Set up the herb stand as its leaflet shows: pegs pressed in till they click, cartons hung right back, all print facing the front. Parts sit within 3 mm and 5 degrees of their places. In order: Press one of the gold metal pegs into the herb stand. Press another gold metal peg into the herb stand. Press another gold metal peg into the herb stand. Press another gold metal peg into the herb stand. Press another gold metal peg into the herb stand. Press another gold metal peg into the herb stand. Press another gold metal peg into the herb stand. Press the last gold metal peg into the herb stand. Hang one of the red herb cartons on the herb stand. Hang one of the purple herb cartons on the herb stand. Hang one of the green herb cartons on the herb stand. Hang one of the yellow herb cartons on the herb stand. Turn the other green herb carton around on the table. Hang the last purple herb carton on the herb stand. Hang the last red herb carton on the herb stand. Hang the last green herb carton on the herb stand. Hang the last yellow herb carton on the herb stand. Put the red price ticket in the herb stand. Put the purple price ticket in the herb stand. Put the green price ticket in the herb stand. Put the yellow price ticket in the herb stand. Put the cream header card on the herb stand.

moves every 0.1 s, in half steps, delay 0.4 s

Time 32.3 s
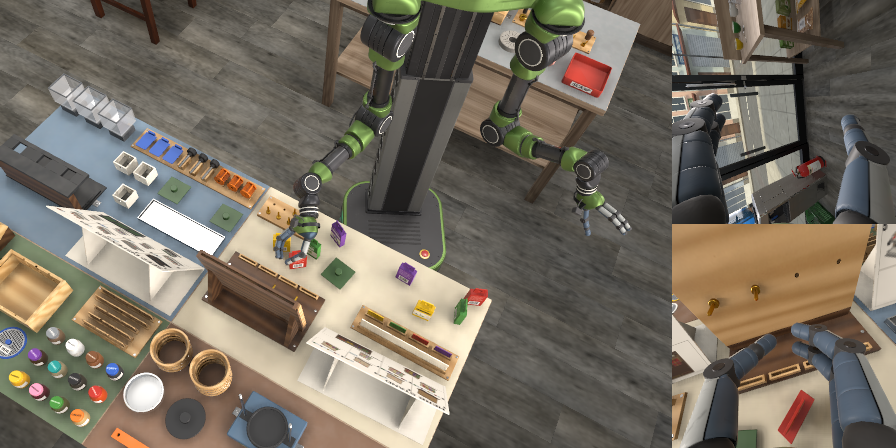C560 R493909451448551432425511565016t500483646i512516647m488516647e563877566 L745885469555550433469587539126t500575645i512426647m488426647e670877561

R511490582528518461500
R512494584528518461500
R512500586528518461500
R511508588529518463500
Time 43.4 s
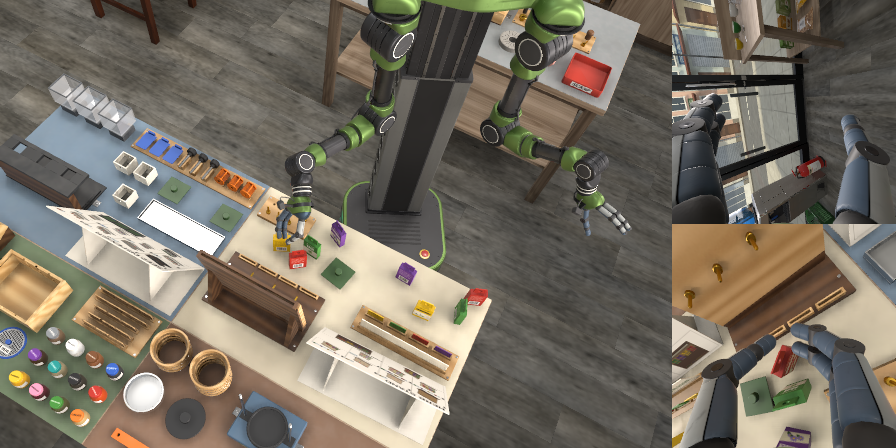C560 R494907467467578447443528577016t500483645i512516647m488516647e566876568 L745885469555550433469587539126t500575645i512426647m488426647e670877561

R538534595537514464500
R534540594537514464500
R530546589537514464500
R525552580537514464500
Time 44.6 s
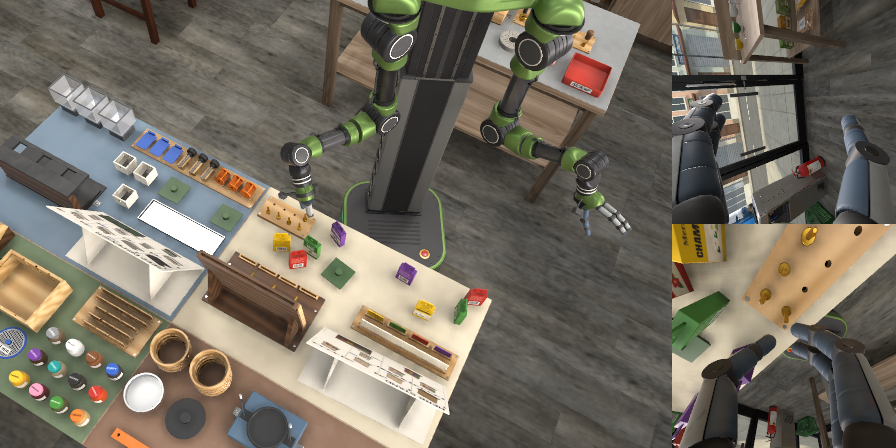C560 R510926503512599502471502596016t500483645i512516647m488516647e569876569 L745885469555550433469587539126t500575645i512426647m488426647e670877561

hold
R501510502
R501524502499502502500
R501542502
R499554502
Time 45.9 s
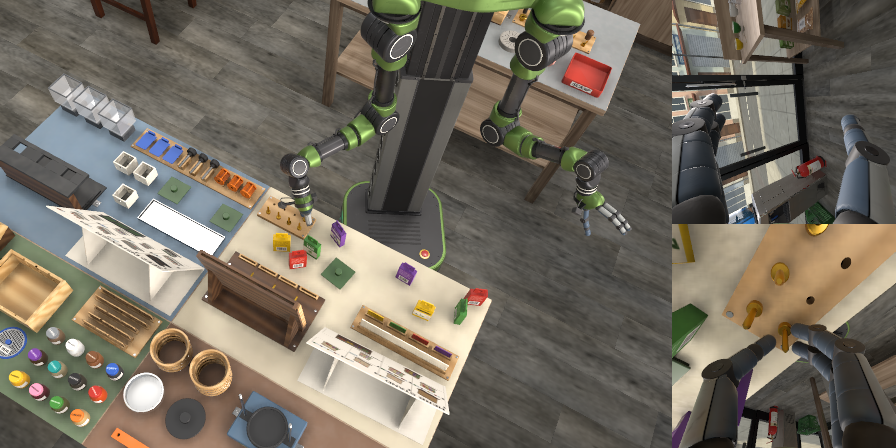C560 R510940504513599504473500596016t500483645i512516647m488516647e568876568 L745885469555550433469587539126t500575645i512426647m488426647e670877561

Rt500505500i500494500m500494500
Ri500500499m500495499
Rt500505500i500500499m500494500
R501496502t500505500
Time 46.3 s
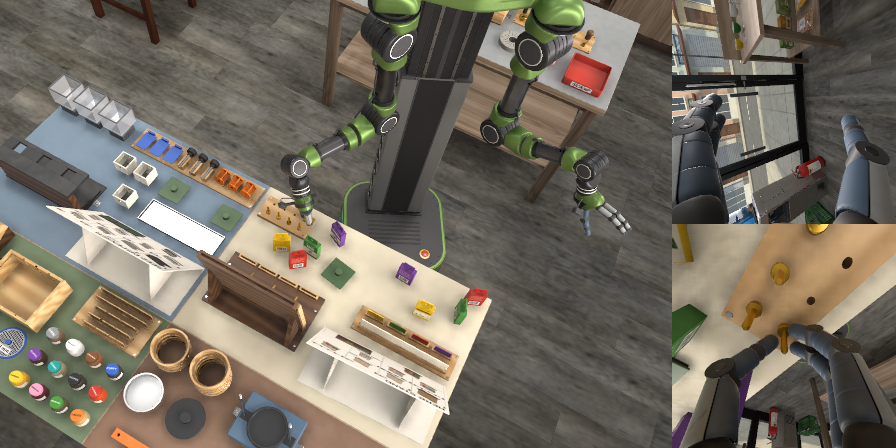C560 R510940504513599504473500596010t500486645i512513647m488512647e568876568 L745885469555550433469587539126t500575645i512426647m488426647e670877561

R501476502t500505500
R501452502498498501500t500503499i500496499m500498499
R501426502492498509500t500505497i500493498m500495498
R500408500486496515500i500493498
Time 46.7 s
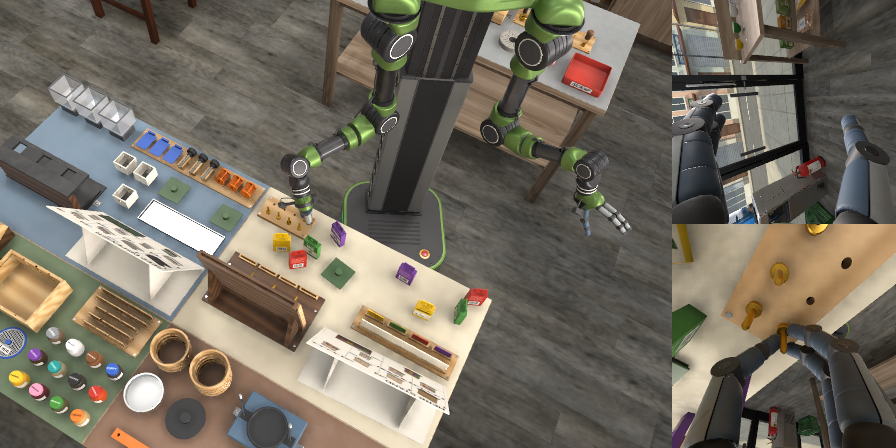C560 R510940504513599504473500596001t500491645i512512647m488506647e568876568 L745885469555550433469587539126t500575645i512426647m488426647e670877561

R493398492476492526500t500504498
R485394477472490531500i500497499m500496498
R474402462467490537500t500505498i500497499m500495498
R463414446465490537500t500506497i500496498m500494497
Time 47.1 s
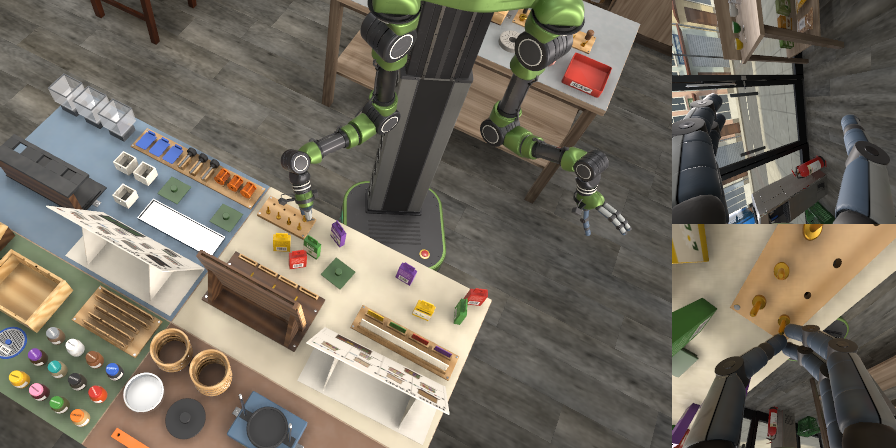C560 R510932503511599502472501596000t500495644i512508646m488504646e569876569 L745885469555550433469587539126t500575645i512426647m488426647e670877561

R452432437465488537500t500507497i500495498m500493497
R444448431465488537500t500508496i500495498m500492496
R436462429465486537500t500508496i500494498m500492496
R429474429464486540500t500508496m500492496
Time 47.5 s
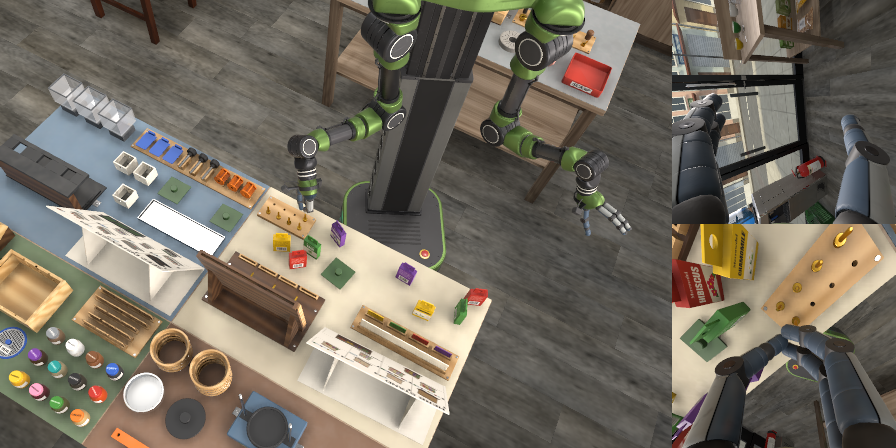C560 R507916499494599486466511593000t500496644i512506645m488503646e574875572 L745885470555550433469587538126t500575645i512426647m488426647e670877561

R422484431464486540500
R416492435466486539500t500508496
R413500436466486539500
R409506437466486541500
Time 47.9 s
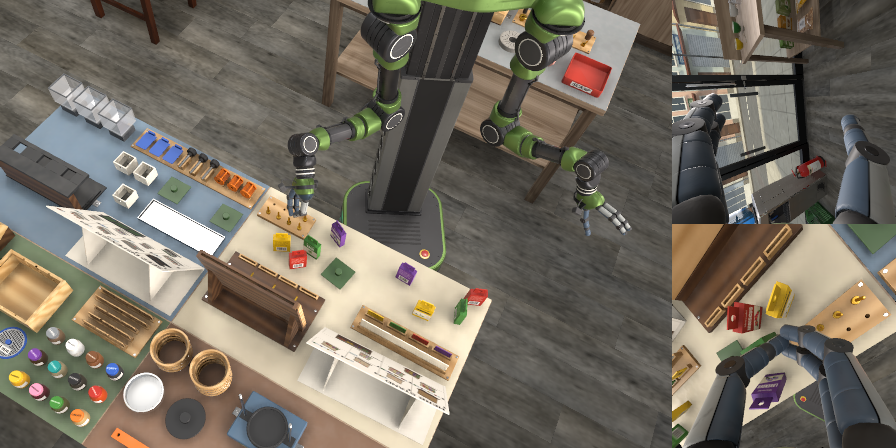C560 R498908487477591467456521588000t500497643i512504645m488503646e573875572 L745885469555550433469587539126t500575645i512426647m488426647e670877561

R407510437466486541500
R405512438466488541500
R406514436466488539500
R409514431466488539500
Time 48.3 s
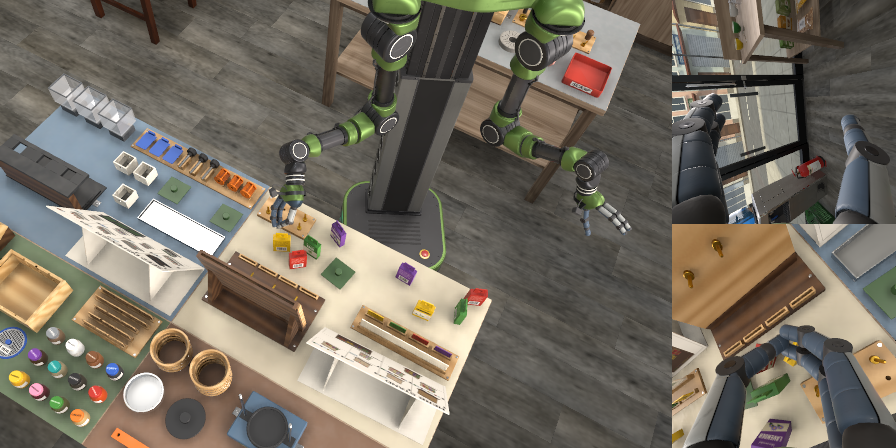C560 R485907476462577448445526579000t500497643i512504645m488503646e568876568 L745885469555550433469587539126t500575645i512426647m488426647e670877561

R414514427466490539500
R419512423467490539500
R433512426474494533500
R445510433484496523500
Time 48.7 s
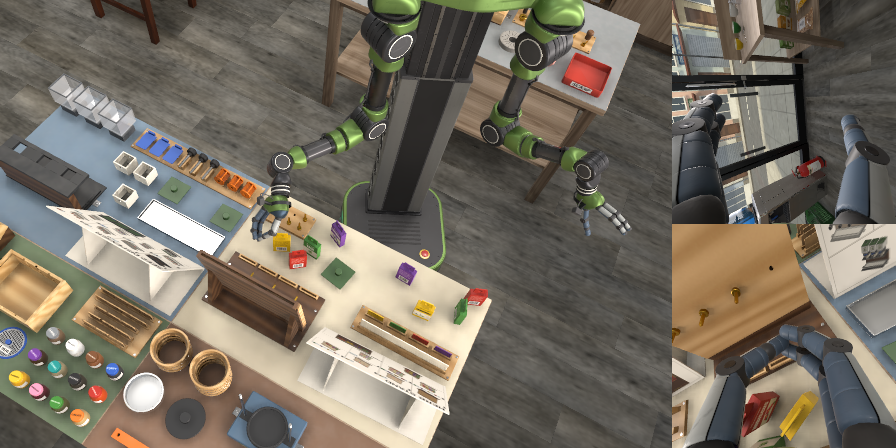C560 R470908464453556432433527569000t500497643i512504645m488503646e559877562 L745885469555550433469587539126t500575645i512426647m488426647e670877561

R465508452491498513500
R483502472
R495500489
hold
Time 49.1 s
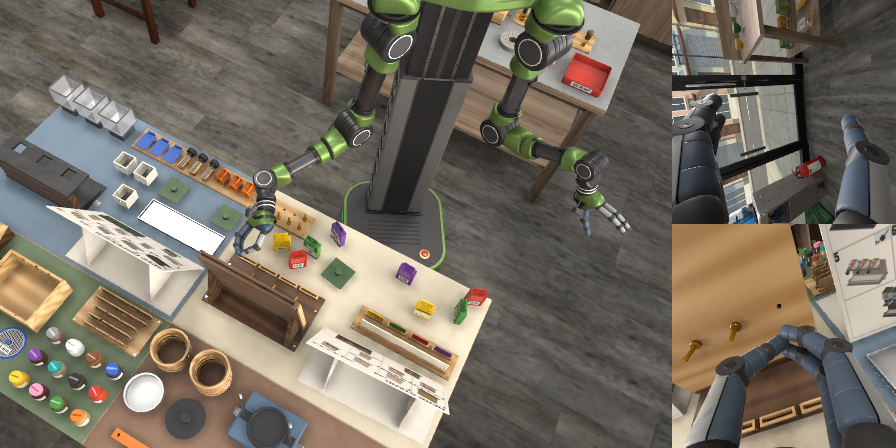C560 R458910452447534422425525561000t500497643i512504645m488503646e545875553 L745885469555550433469587539126t500575645i512426647m488426647e670877561

hold
hold
R501498502
hold
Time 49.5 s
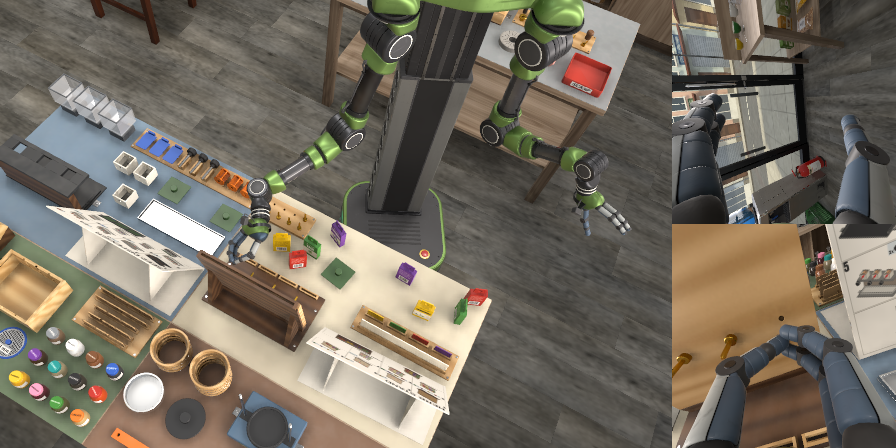C560 R454911447447530421424524560000t500497643i512504645m488503646e539873548 L745884469555550433469587539126t500575645i512426647m488426647e670877561

R512496513505502494500t500506497i500496498m500494497
R532492530514504483500t500498499i500503500m500502499
R552488549521506473500t500489502i500509502m500510501
R565484560527510465500t500487502i500511502m500513501
R571482565531512462500
R574480562533512461500
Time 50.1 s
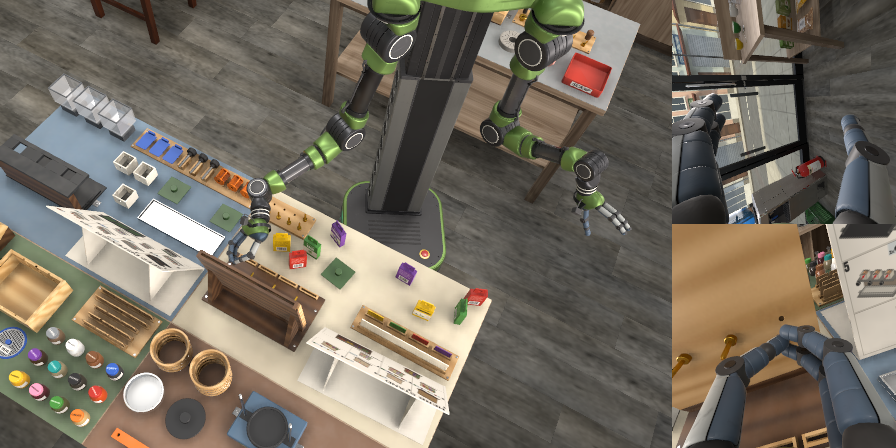C560 R455911447447531421424524560000t500497643i512504645m488503646e539873548 L745885469555550433469587539126t500575645i512426647m488426647e670877561

R574480560533512461500
R573480558532512459500
R573482558532512459500
R573486558532512459500
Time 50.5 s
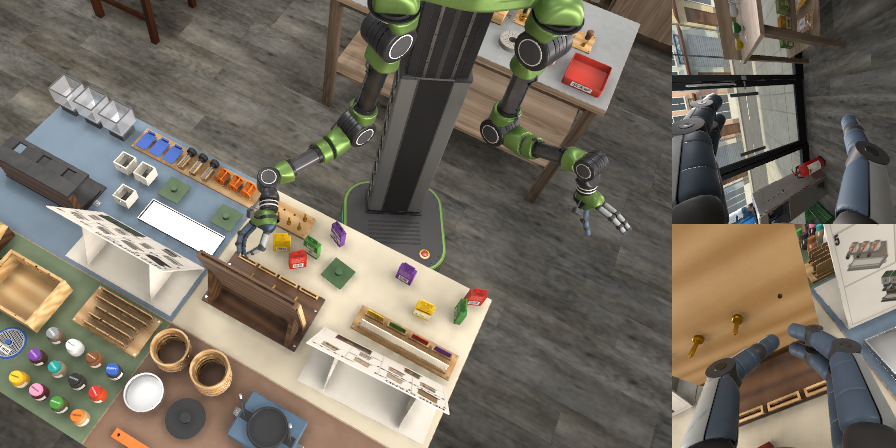C560 R463910455450549429431527567012t500485645i512514647m488514646e549876555 L745884470555550433469587538126t500575645i512426647m488426647e670877561

R574494560533512461500
R573500564533512461500
R574510568533512461500
R574518574534510461500
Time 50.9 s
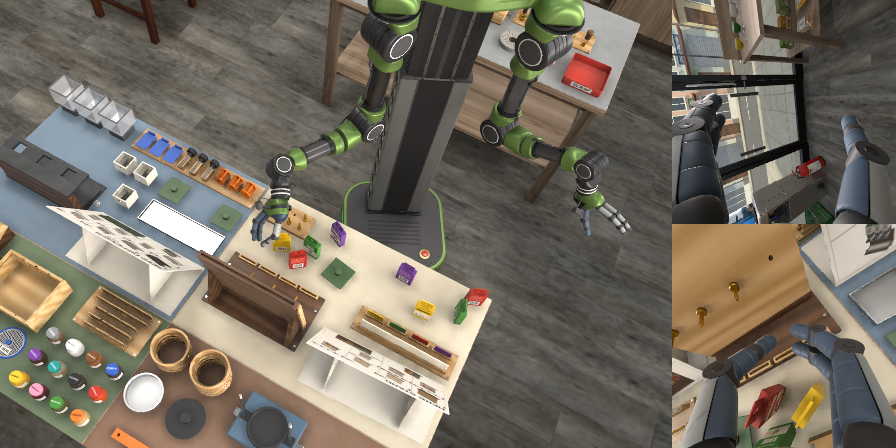C560 R475907465459571442441527576016t500483645i512516647m488516647e557877561 L745885469555550433469587539126t500575645i512426647m488426647e670877561

R573528579535510463500
R572534583535512463500
R571542586535512463500
R569546586535512463500
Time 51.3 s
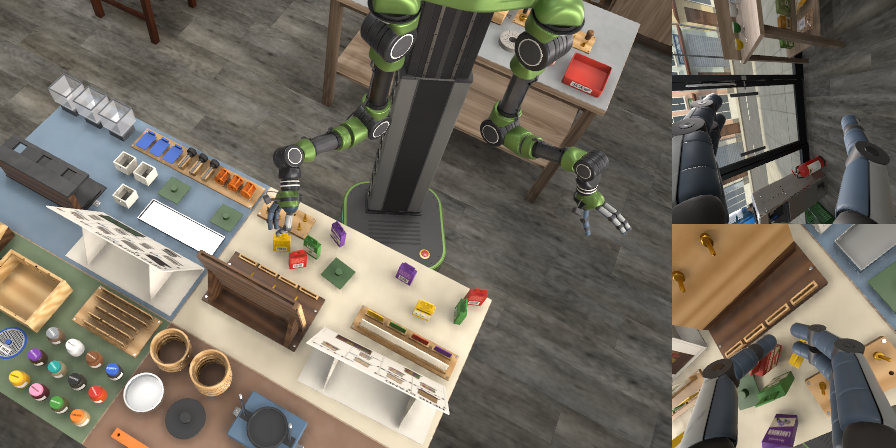C560 R487907475472587459452524584016t500483645i512516647m488516647e562877564 L745885469555550433469587539126t500575645i512426647m488426647e670877561

R563552582535512463500
R557556575537514464500
R544560560532512468500
R529562544524510476500
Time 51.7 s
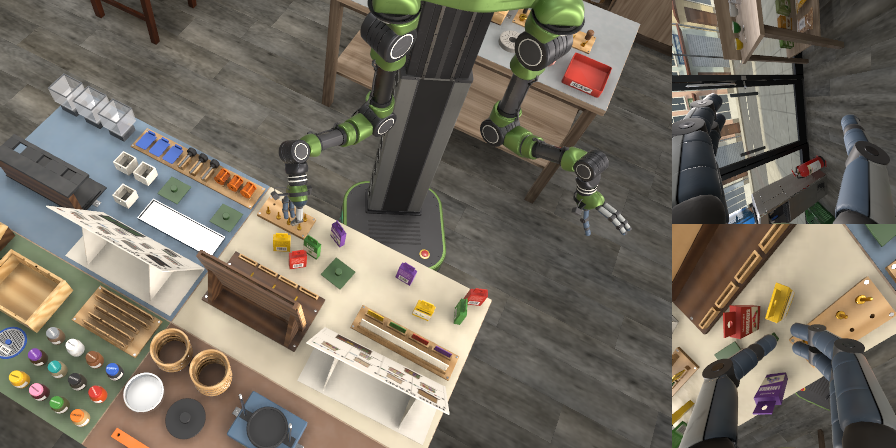C560 R498913488489597478461516591016t500483645i512516647m488516647e566876567 L745885469555550433469587539126t500575645i512426647m488426647e670877561

R515554525514506485500
R506536513
R502518506
R501506502502500499500
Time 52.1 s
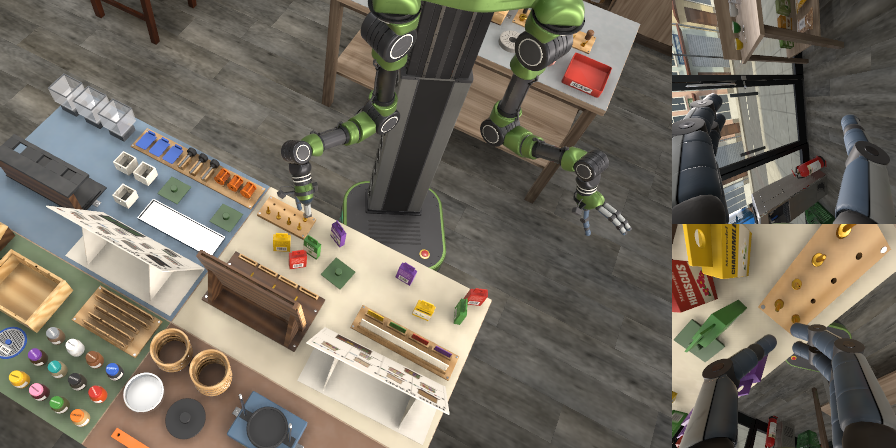C560 R508922500507600497470505595016t500483645i512516647m488516647e569876569 L745885469555550433469587539126t500575645i512426647m488426647e670877561

hold
hold
hold
R499512502
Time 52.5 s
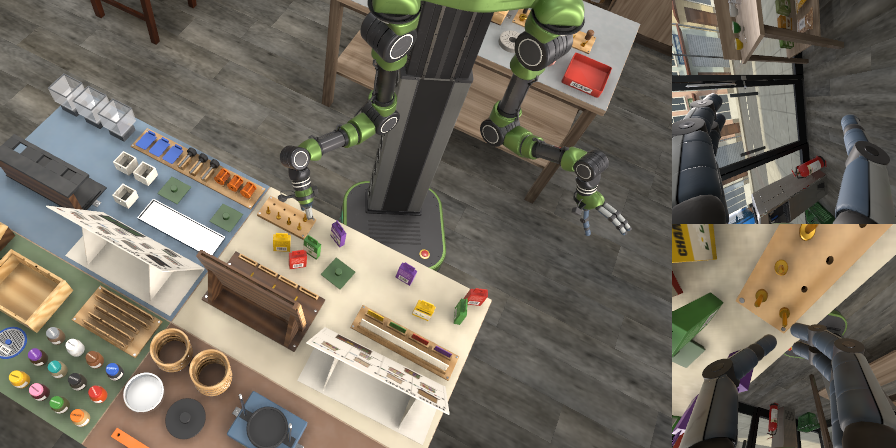C560 R510929504513599503472500596016t500483645i512516647m488516647e568876568 L745885469555550433469587539126t500575645i512426647m488426647e670877561

R499524502
R499542502
R501552502
R501550502
